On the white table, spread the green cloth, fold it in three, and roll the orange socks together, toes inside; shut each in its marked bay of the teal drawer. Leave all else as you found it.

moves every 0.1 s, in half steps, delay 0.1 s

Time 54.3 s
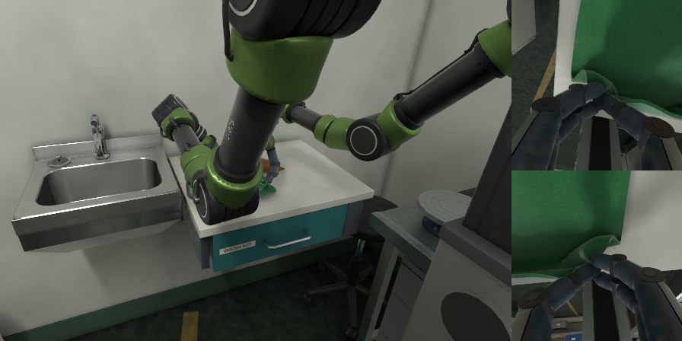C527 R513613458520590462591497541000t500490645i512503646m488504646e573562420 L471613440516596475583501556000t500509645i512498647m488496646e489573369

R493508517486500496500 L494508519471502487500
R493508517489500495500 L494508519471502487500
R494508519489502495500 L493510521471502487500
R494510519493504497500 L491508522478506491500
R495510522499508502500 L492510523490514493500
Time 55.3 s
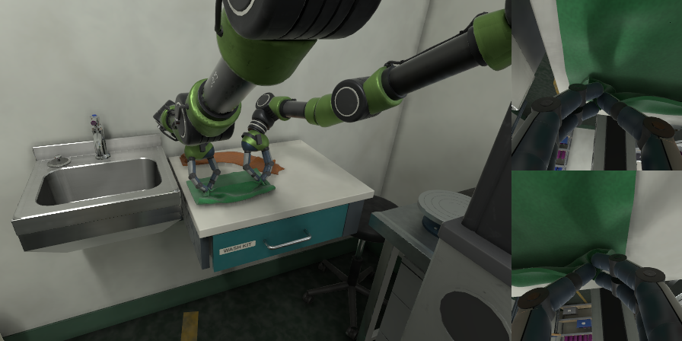C527 R508618468519586452594499535000t500490645i512503646m488505646e565544435 L467618450521583448590505544000t500509645i512498647m488496646e477547397

R505498504t500490501i500514501m500513501 L494498499504500502500t500510501i500484500m500486501
R507496503t500489502i500514501m500513501 L493498497t500511501i500485500m500486501
R507496503502500501500t500494501i500508501m500507501 L495498496t500506500i500491500m500493500
R507498503i500503500 L494496498502500501500t500502500i500497500
R507498503502500501500 L496496498
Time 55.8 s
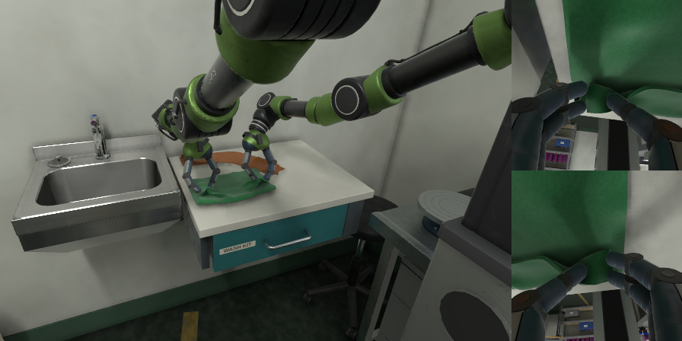C527 R509619470517587453594499533021t500480645i512519647m488518646e565543436 L465619451519584449591504542021t500519645i512481646m488481646e476544398

R504492515507500503500t500495500i500505500m500505500 L488492508507500505500t500506500i500495500m500495500
R499482539515498506500 L477482529516500509500
R493474551521496507500 L469474541522502509500
R491472553523494508500t500498500 L472472545523504508500
R489476541521492507500i500501500m500501500 L479474539521506507500m500499500
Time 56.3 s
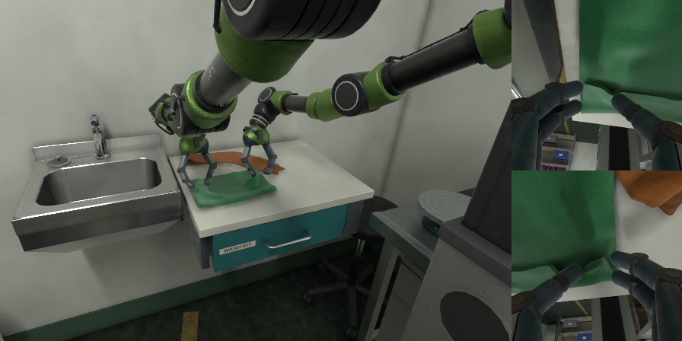C527 R508616478515591461594499534030t500476645i512523647m488523646e565541437 L460616457515589457591505542031t500525645i512477646m488477646e474543399

R490478535519490506500 L486478533522506505500
R487480529521490507500 L487480529527506509500
R489480526527492509500 L491480527534504512500
R490480524534496512500 L492480525540502517500
R491480522539498515500 L492480523544500519500
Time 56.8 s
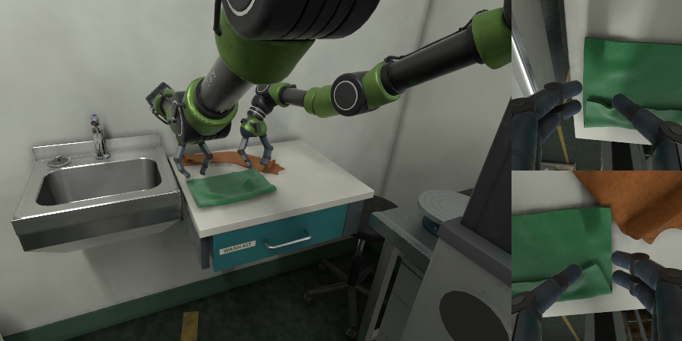C527 R505612486512597478592498540031t500475645i512524647m488524646e565541437 L456612465508596475592503539032t500525645i512476646m488476646e475546397

R491480522542500518500 L492480523544500519500
R490482524542500518500 L492482525544500519500
R493484521535500515500 L493484521535500515500
R495490511522500509500 L497490512522500509500
hold
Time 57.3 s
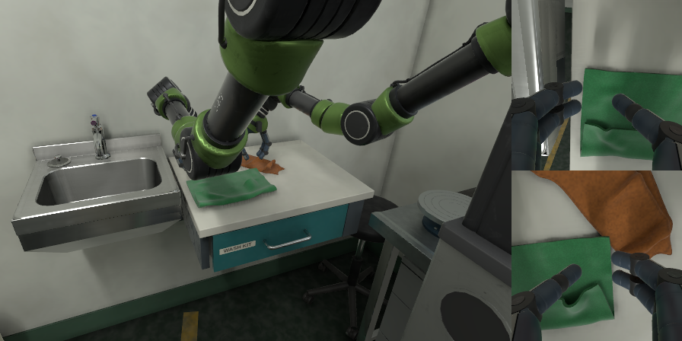C527 R502609492500600506592497540031t500475645i512524647m488524646e571556427 L454609471495600505592503540032t500525645i512476646m488476646e481560386

hold
L500498500
R503498499
R503498499
hold
R491514496494498498500 L503512497494498498500
R473538491486496492500 L507538499485496496500
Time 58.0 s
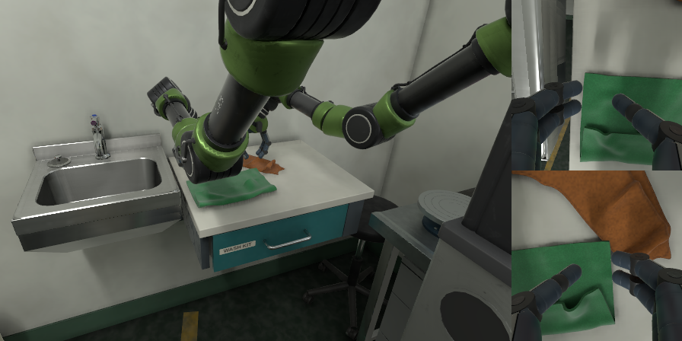C527 R502609492499600509592497540031t500475645i512524647m488524646e572557426 L453608471494600507592503540032t500525645i512476646m488476646e481561384

R464558487481496490500 L509558499479496493500
R466562488482496490500 L507564499479496493500
R481556490488498493500 L505556498
R491544490 L506546496493498497500
R499532491t500505500i500495500m500495500 L506532496t500496500i500504500m500505500
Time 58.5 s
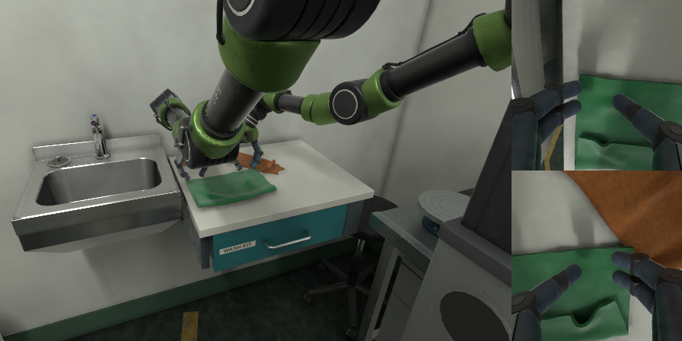C527 R496620491505600498591496542031t500475645i512524647m488524646e563543433 L454619471498600495591504542032t500525645i512476646m488476646e479555390

R501516494 L507516499
R502508494502500501500i500495500 L507506499t500496500i500504500
R503508493t500504500i500495500m500495500 L506506501499500502500t500496500i500504500m500505500
R503508493t500504500i500495500m500495500 L506506501i500504500m500505500
R503508493t500504500i500495500m500495500 L506506501t500497501i500504500m500505500
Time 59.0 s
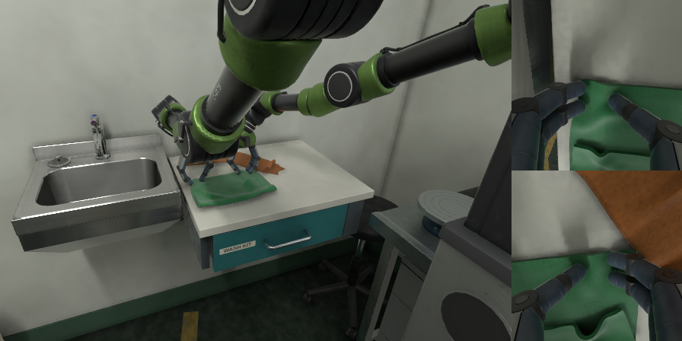C527 R494623490505600498590496542022t500480645i512519647m488519647e559536436 L455623471499600494591504542023t500521645i512481646m488481646e479554391

R501506492501502498500t500504500i500495500m500495500 L506506501t500497501i500504500m500505500
R501506492i500495500m500495500 L506506501499500502500t500497501i500504500m500505500
Rt500503501i500495500m500495500 Lt500496500i500504500m500505500
R502506494501500498500t500503501i500496500m500495500 L505506498t500496500i500504500m500505500
R501506492t500503501i500496500m500495500 L505506498i500504501m500505500
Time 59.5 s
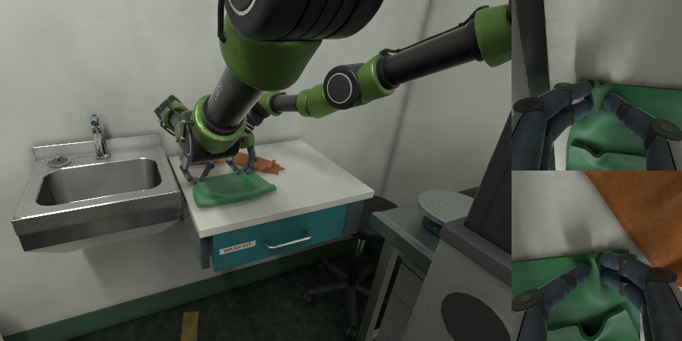C527 R493623489505600498591496542010t500485645i512512646m488512647e559537436 L457623472498600494591504542011t500515645i512486646m488488647e480554392

R501508492503500499500t500504500i500496500m500495500 L505506498499500502500t500497501i500504501m500505500
Rt500504500i500496500m500495500 L505506498t500497501i500505500m500505500
Rt500504500i500495500m500494500 Lt500496501i500506500m500506500
Rt500499500i500495500m500494499 Lt500495500i500506499m500507499
R506508496i500494500m500498499 Lt500501500i500506500m500507499
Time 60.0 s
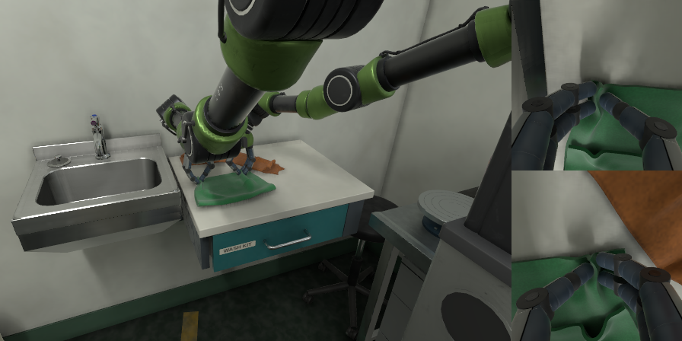C527 R492623489505600500591496542002t500488646i512508647m488507648e559538435 L458623473498600494591505542002t500511646i512492647m488493648e480554392

Ri500493500 Lt500500499i500507499m500504498
Rt500503499i500497498m500496498 Li500507499
Rt500510496i500493496m500491496 Lt500492497i500505497m500508496
Rt500516494i500489494m500487495 Lt500486495i500509495m500512495
Rt500517493i500488494m500486494 Lt500481492i500513493m500516493
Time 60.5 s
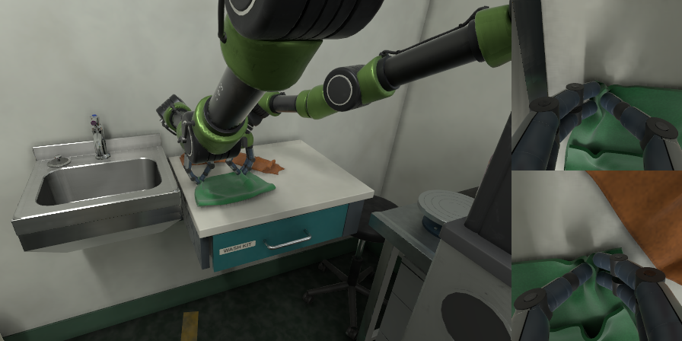C527 R492623489505600500591495542001t500487645i512505647m488505647e559538435 L457623472497600494591505542001t500512645i512495648m488495648e480554392

R507506494500500500500 L502504496500500500500
R509498489506500502500 L503496488506500502500
R514490482511500505500 L505488483511500505500
R517482477514500508500 L508482477517500507500
R517474475516500509500 L508474475518500508500
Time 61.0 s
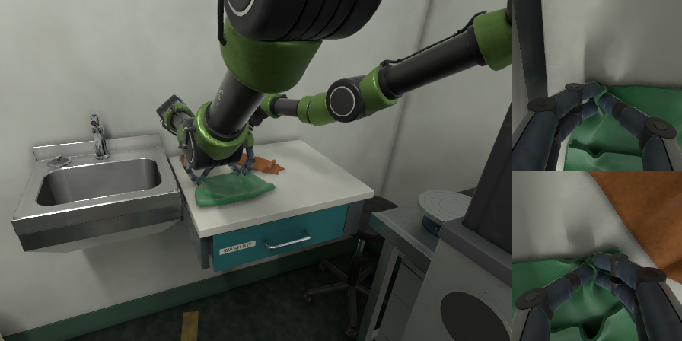C527 R493623489504600502591496542000t500488645i512505646m488504646e562546431 L458622472497600496591505542000t500511645i512495647m488495648e482558388

R519470471519498510500 L513470471523500508500
R522466464525498513500 L516466463530500511500
R525466456532500516500 L520466454538500514500
R528470451538500518500 L521470450540500517500
R526476448542500520500 L522476449542500518500
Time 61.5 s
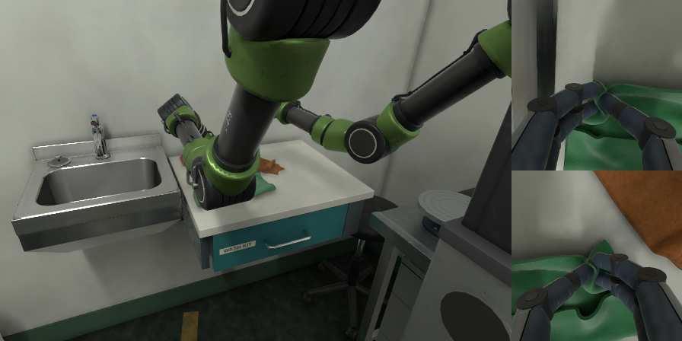C527 R496617483495598518591497542000t500489645i512505646m488504646e573565416 L460616466489598516590503543000t500511645i512495647m488495648e489571372

R526482448543500521500 L522484449543500521500
R526490448543500521500 L525490447543500521500
R526496448543500521500 L525498446543500521500
R527504446544500519500 L525504446543500521500
R529512443544500519500 L527512442543500521500
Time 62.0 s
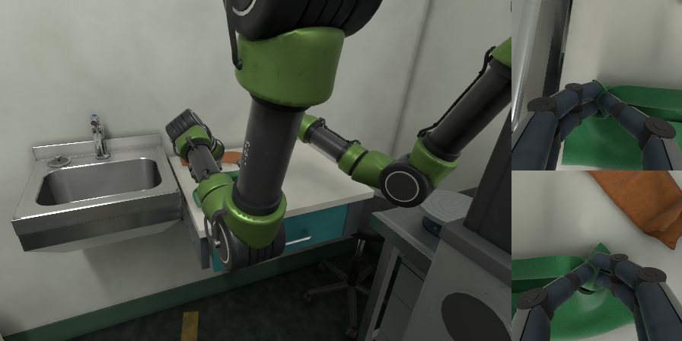C527 R501613473481586547591498541000t500489645i512505646m488504646e590579395 L464613456476586545590502543000t500510645i512495647m488495648e501582347

R530520441543500521500 L528518440543500521500
R530524441545500521500 L528524440544500519500
R527522446540500519500t500514494i500489495m500489495 L525522447539500517500t500485493i500512494m500514493
R521514466526500511500t500507496i500497497m500497497 L514516462525500513500t500493496i500504496m500505496
R514506482t500497500i500508500m500508500 L503506477t500503499i500493499m500493498
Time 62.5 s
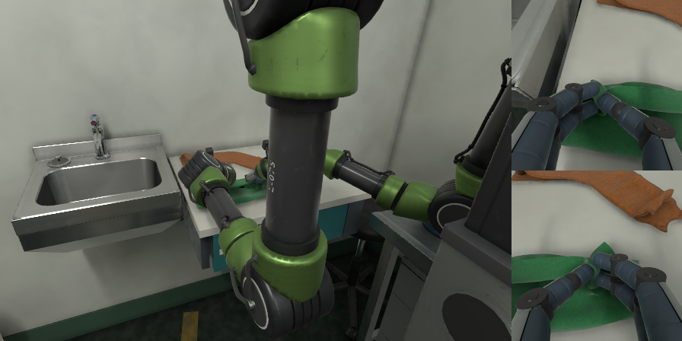C527 R506616461470563571592498540000t500489645i512505646m488504646e608584376 L470616444465563569590501544000t500510645i512495647m488495648e515583322

R509502495504500502500t500492501i500513500m500514500 L498502488t500509500i500488499m500487499
R510502498t500491502i500513501m500514501 L496500494t500510501i500487500m500487499
R510500498t500493501i500508501m500509501 L497500492i500492501m500491501
R510500498t500498500i500503500 L498498490t500503501m500496501
R508498497m500501500 L498498490t500500501m500500501
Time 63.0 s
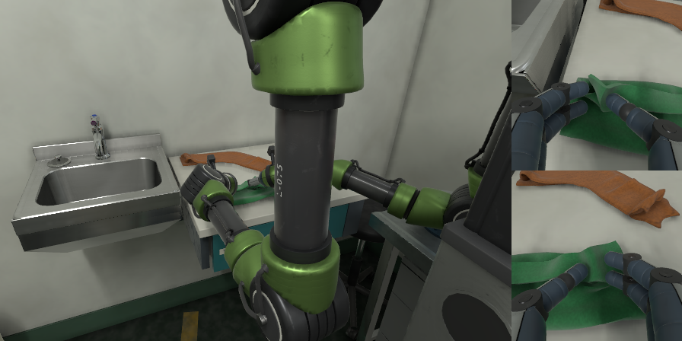C527 R509617459468559575592498540019t500481646i512518647m488517647e612584373 L470617441463559572590502544020t500519645i512482646m488482646e517583318

R513494490496500498500t500495500i500506500m500507500 L500496485494500498500t500505500i500494500m500495500
R524486473485500494500m500508500 L504486465486500492500
R533474464474500489500m500506500 L506474455475500487500
R531462472467500486500m500502500 L501462461468500484500i500498500
R522452490461500483500 L493452482462502482500
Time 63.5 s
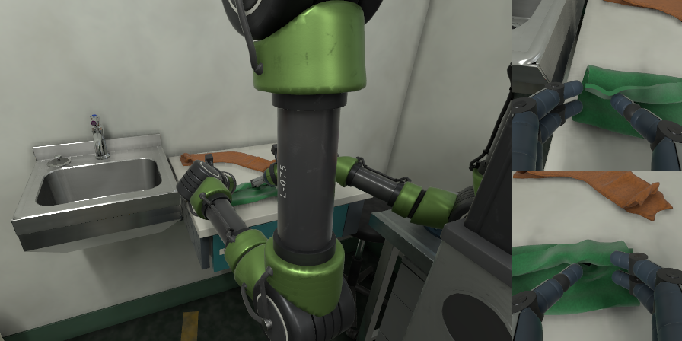C527 R512616457469563572591498540030t500476646i512523647m488523647e614584372 L470616437465563570590502544029t500524645i512477647m488478647e518582317

R510444513460502483500 L481444503460504481500
R502440527457502484500 L475440518458504480500
R499436532457502484500 L472436525458504480500
R501442529462500486500 L475442522464504482500
R503460519476500490500 L484460513477502488500
